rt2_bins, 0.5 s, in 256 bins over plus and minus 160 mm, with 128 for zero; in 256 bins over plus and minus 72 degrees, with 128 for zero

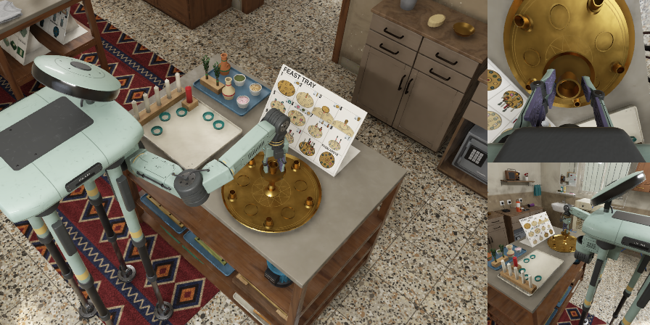R 589 -396 961, 1 0 -100, -88 48 -1, 46. Base. Camera -315 -1086 2377, 46 43 -78, 69 -73 1

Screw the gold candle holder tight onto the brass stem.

0 128 128 128 128 129 226 158 128 128 128
